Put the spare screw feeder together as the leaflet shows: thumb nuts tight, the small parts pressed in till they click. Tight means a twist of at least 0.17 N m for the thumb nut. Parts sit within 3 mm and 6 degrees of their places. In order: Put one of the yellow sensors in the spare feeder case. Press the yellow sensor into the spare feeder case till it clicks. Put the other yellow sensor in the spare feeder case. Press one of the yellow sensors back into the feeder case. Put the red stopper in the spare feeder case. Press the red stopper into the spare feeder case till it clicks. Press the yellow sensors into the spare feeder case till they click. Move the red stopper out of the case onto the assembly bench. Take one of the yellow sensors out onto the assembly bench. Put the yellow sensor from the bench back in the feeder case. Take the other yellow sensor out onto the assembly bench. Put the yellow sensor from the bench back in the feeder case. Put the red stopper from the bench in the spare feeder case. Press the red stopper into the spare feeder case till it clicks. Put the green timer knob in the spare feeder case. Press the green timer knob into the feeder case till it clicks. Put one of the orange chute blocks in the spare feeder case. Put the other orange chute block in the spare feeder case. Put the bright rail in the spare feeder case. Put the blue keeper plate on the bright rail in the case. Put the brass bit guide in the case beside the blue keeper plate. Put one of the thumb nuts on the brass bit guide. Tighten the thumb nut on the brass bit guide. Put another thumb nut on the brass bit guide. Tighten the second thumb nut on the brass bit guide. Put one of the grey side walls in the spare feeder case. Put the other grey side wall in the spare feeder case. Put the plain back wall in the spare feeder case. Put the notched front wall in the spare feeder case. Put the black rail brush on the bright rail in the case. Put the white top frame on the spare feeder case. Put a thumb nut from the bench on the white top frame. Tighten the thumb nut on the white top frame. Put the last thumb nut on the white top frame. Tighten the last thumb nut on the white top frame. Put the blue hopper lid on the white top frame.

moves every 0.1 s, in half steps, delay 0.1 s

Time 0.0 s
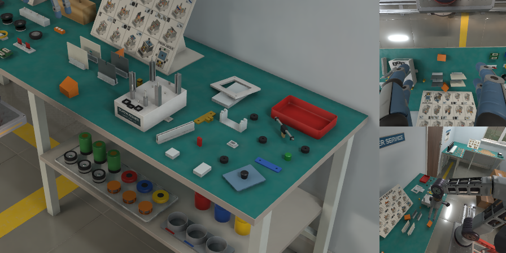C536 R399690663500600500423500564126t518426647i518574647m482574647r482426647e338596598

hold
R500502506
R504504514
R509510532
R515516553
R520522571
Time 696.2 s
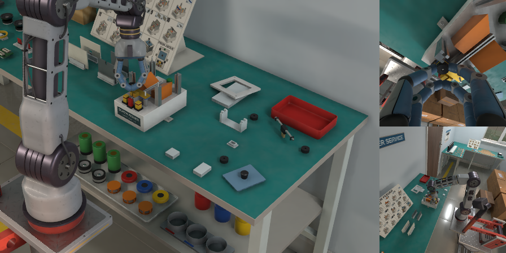C536 R462743637501597474600499504017t517484646i518517646m482504641r482494642e422646575

R497498497500528500500t502533481i498456471
R498498496500526500500i498456471
R498498496500520500500i498456471
R498498496500512500500t500533481i498456471
Ri498456471
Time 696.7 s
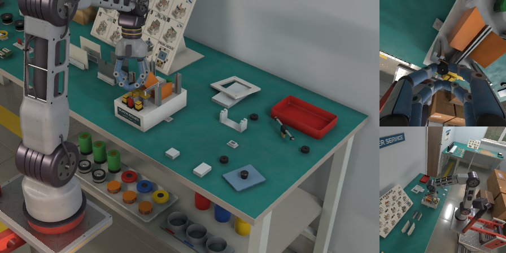C536 R462743637497597475599500487017t519484646i518517646m482504641r482494642e423646575

Ri498456471
Ri498456471
Ri498456471
R500498494499504501500i498456471
R498498496499510501500i498456471
R497498495499518499500i498456471
R497500495499526499500i498456471
R497500495500528500500i498456471
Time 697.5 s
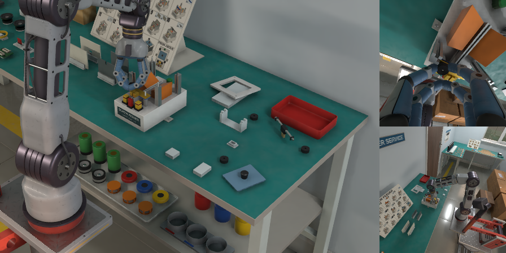C536 R462743637495597475598499479017t518484646i518517646m482504641r482494642e423646576

R497500495499524501500i498456471
R497500495499516501500i498456472
Ri498456472
Ri498456472
Ri498456472
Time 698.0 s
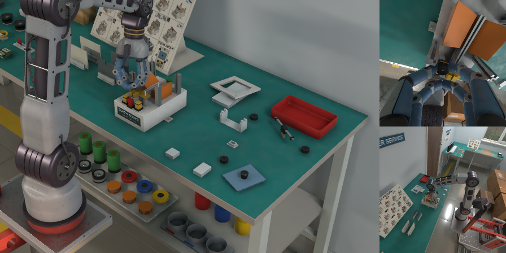C536 R461743637492597476594500467017t518484646i518517646m482504641r482494642e424646576

Ri498456472
Rt501526487i498465481m500476485r500525484
Rt500509497i499487496m500491496r500509496
Rt500499500i500500501m500500501r500500501
Rm500501500r500499500
Rt500500499i500500499
Rt500500499i500500499m500500499r500500499
Rt500499499i500502499m500502499r500498499
Rt500495499i500506500m500510501r500491501
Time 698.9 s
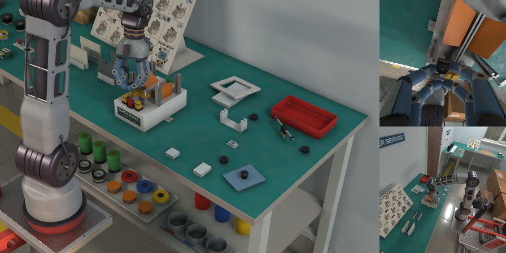C536 R461743637491597476594500466023t518480646i518519646m482506642r482491643e423646576

Rt501494500i500507501m500513503r500488503
Rt501496500i500508501m500513504r500489503
Rt501500500i500507501m500509503r500492502
Rt500501500i500506501
Rm500503501r500497501
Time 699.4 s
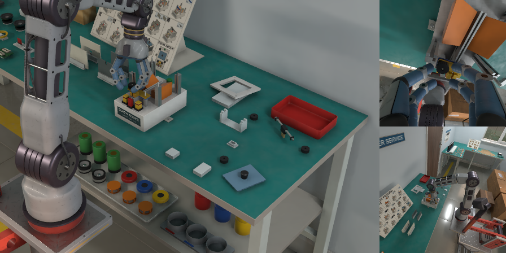C536 R461743636491597476594500466035t519476646i518527646m482522646r482478646e423646576

hold
Ri500502501
hold
R500496500i500501502
R500486500
R500470497501498499500i500499501
R501454496501492499500i500496499
R505444491504482498500i500496499
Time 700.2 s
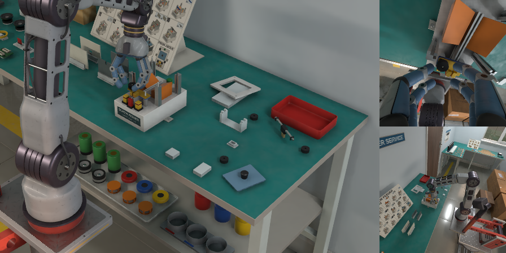C536 R461739636492597476594499467036t518476646i518528648m482523646r482477647e422646573

R513446485506474500500
R530458473510468501500m500501500
R549480463513466501500
R565494456513466501500
R572504455513466501500
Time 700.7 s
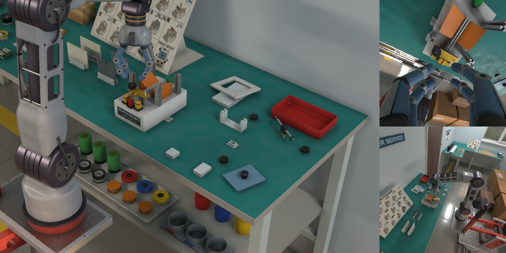C536 R468729630497598483600501491032t518476646i518524647m482524647r482477647e418645565

R572504455513466501500t500499501m500501500r500499500
R571504453513468501500
R569502452511468499500
R569504452511466499500
R568506453513466501500i500501500r500499500
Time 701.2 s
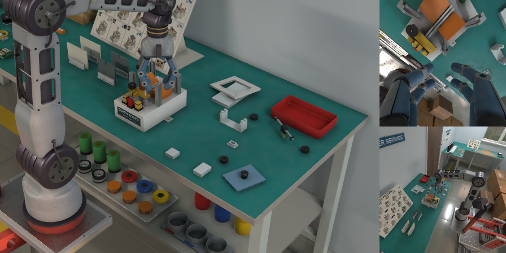C536 R486730619500600493598502519033t518475647i518524647m482525647r482476647e418645562

R567512455513466501500
R567518455513466503500
R564526452512466505500
R565534451512468508500
R562538451510468509500
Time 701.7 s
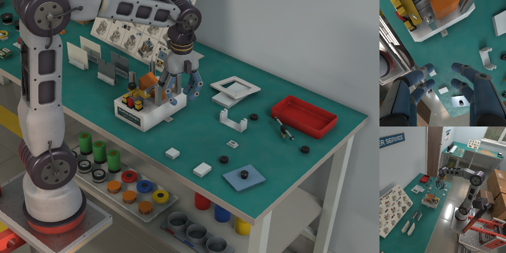C536 R502735607497600504588501547034t518475647i518525647m482525647r482475647e425645563

R564540452510468509500
R561538452512466508500
R559538451512466508500
R558538450510468509500
R555542453509470508500
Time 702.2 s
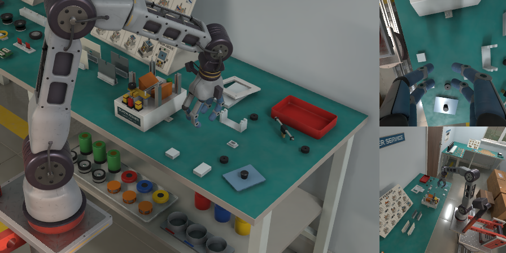C536 R517744595486598512572501570034t518475647i518525647m482525647r482475647e442649565

R553548459509470508500
R542556468507478507500
R530562478504488504500
R516556488
R508542494
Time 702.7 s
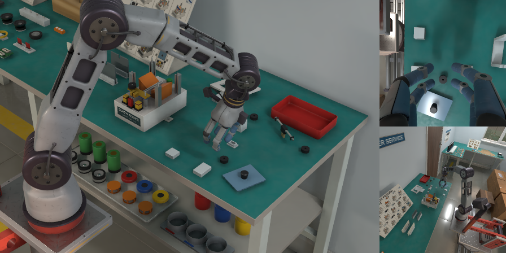C536 R527757586478596516558500582034t518475647i518525647m482525647r482475647e458655564

R503522497
R501508499
hold
hold
hold
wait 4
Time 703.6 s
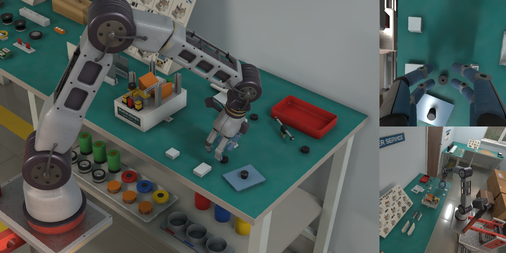C536 R528761586479596515558500582034t518475647i518525647m482525647r482475647e460655564

R500502500
R500506500i500499500
R501514499499500499500
R501518499
R501522499
R500522500
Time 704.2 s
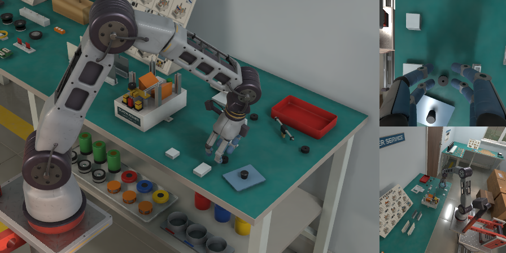C536 R528765585479597515558500582033t518475647i518524647m482525647r482475647e461656565

R500516500
R501510501
hold
hold
Rr500501500
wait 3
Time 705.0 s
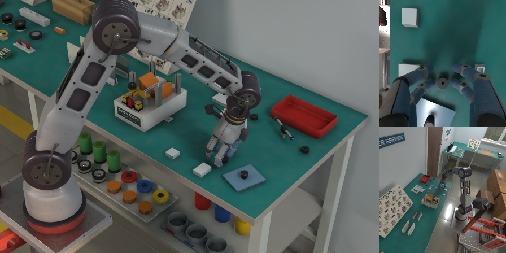C536 R528767586479597514558500582033t518475647i518524647m482524646r482475647e462656565

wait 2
Rr500501500
hold
Rt500503500i500498500m500498500r500503500
R499502501t500505499i500493498m500494499r500506499
Rt500512496i500484494m500485495r500515495
Rt500500499i500499500m500499500r500501500
Rt500497501i500505502
Rt500499502i500504503
Ri500497501
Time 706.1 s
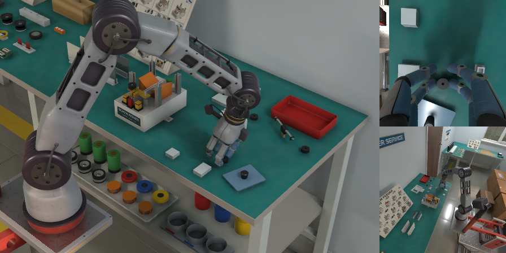C536 R528767586479597515558500582025t518479646i518520646m482520646r482480646e462656565

Rt500504500
Rt500505500i500495500
Rt500502500i500497499m500498500r500502500
Rt500508497i500488495m500487496r500513496
Rt500515493i500477489m500475491r500525491
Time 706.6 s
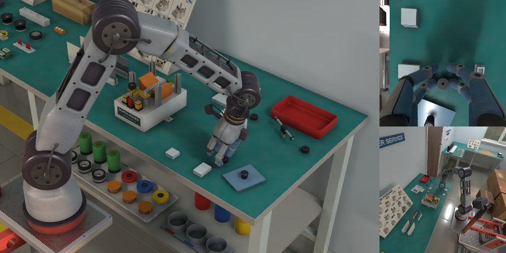C536 R528767586479597515558500582013t518485646i518514646m482520646r482480646e462656565

Rt500520490i500472484m500469485r500531485
Ri500480488
Ri500482489r500530485
Rt500513493i500482490
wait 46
R500490500
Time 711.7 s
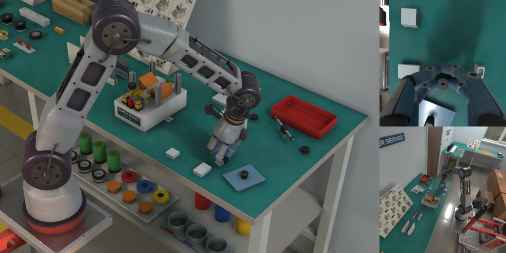C536 R528767586479597515558500582000t518493643i518503642m482517645r482483645e462656565

R497478500500498500500
R495456503500494500500
R489440509500488500500
R480424517500480500500
R472420523500472500500
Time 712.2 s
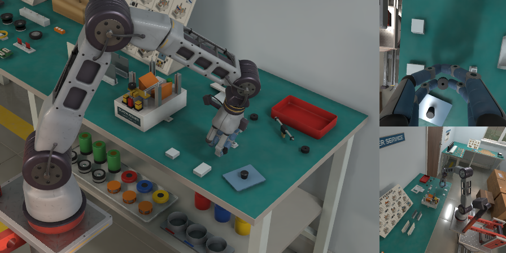C536 R526756587478597513551500586000t518493643i518503642m482517645r482483645e456654565

R465426528500466500500
R458440529500464500500
R451456531501464501500
R447468533501464501500
R447474536499464501500
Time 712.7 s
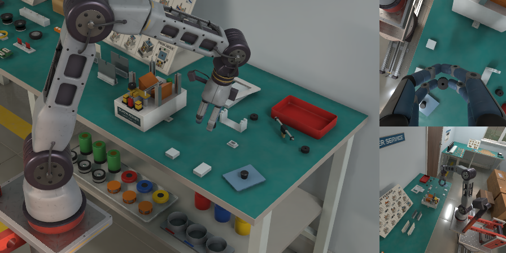C536 R515742595476597506523499597000t518493643i518503642m482517645r482483645e445649567

R447474536499462501500
R450474536500462500500
R448476534501462501500
R447476536501464501500
R447474536500464500500
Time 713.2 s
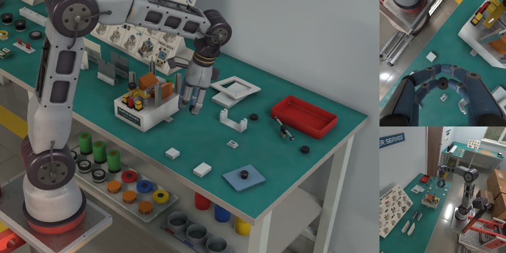C536 R502736604475597498491500600000t518493643i518503642m482517645r482483645e436647568

R447474536500464500500
R447476536500462500500
R447478539500462503500
R447478539500462503500
R446484537500464500500
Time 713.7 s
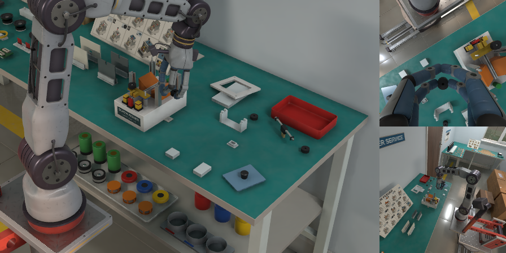C536 R489730613477597490459500591000t518493643i518503642m482517645r482483645e428646568

R444488536500464500500
R440494538500464500500
R439498539501462501500
R441506539501464501500
R450516536501468501500
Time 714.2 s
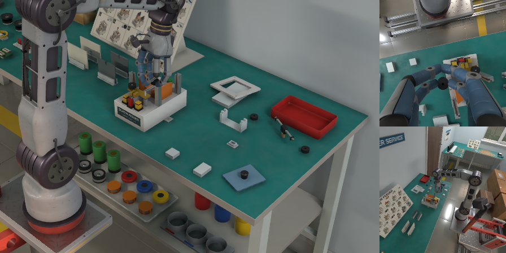C536 R475728622482597483433500574000t518493643i518503642m482517645r482483645e422645567

R466534532500480500500
R482544524
R495544517
R499530510501500501500
R502516504
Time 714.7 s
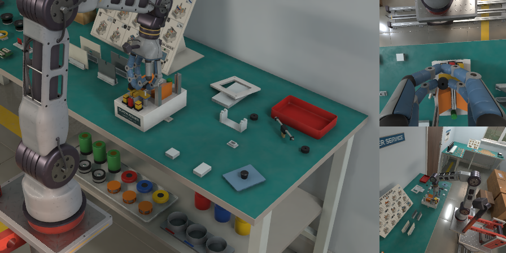C536 R470737628483597481426500568000t518493643i518503642m482517645r482483645e424646571

hold
hold
hold
R500500500
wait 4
R500502500
R501504499497498500500
R501506499
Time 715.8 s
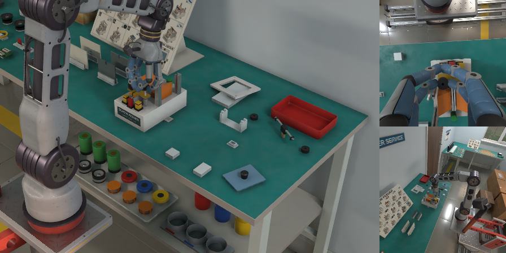C536 R470738628483597481426500567000t518493643i518503642m482517645r482483645e424646571

R500508500
R500508500
R500508500
hold
R500504500
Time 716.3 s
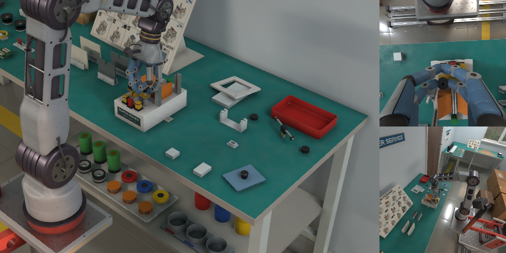C536 R470740628483597480426501567000t518493643i518503642m482517645r482483645e425646572

hold
hold
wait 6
R500502500
R500504500
R500504500
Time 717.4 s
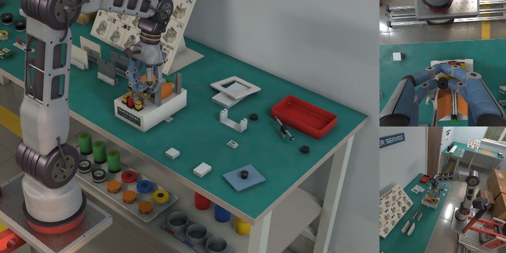C536 R470741628483597480426501567000t518493643i518503642m482517645r482483645e425646572

R499504501
hold
R500502500
hold
hold
hold
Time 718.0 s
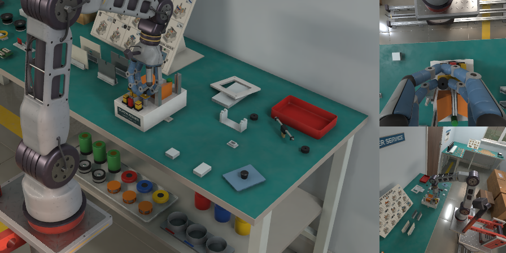C536 R470741628483597480426501567000t518493643i518503642m482517645r482483645e425646572

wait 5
R500502500
R501504501
R501506501
R500506500
hold
hold
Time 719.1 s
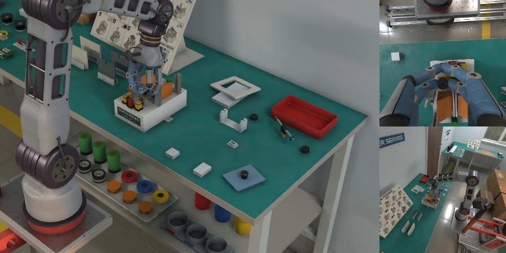C536 R470742628483597480426500567000t518493643i518503642m482517645r482483645e425646572

R500502500500506500500
R499504501501512501500
R499502501501522501500
R497502503500530500500
R497502503500536500500
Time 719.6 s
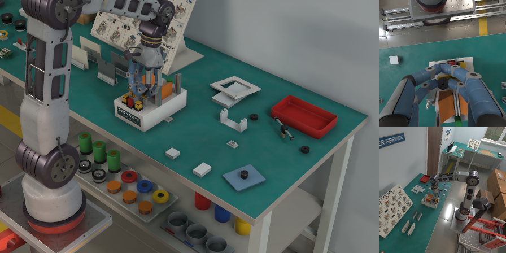C536 R470742628480597483435500576000t518493643i518503642m482517645r482483645e426646572

R497502503500538500500
R497502503500540500500
R497504503500540500500
R497504503500538500500
R497502503500538500500
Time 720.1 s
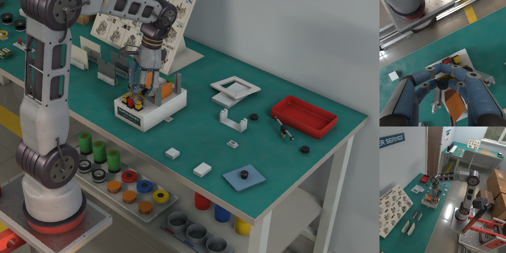C536 R469743629476597491464500593000t518493643i518503642m482517645r482483645e425646571

R499502504499538501500
R499502504500540503500
R499502504500540500500
R499502504500540500500
R499502504500538500500
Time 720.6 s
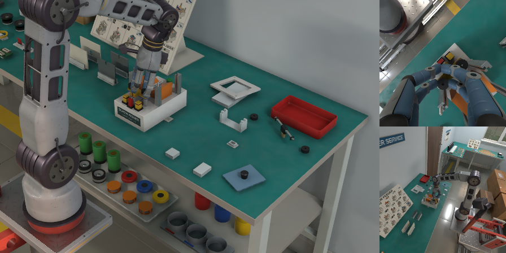C536 R469742631474597499496500600000t518493643i518503642m482517645r482483645e424646569

R502502504500538500500
R502502504500538500500
R502502504500540500500
R500502503501540501500
R500502503500538500500
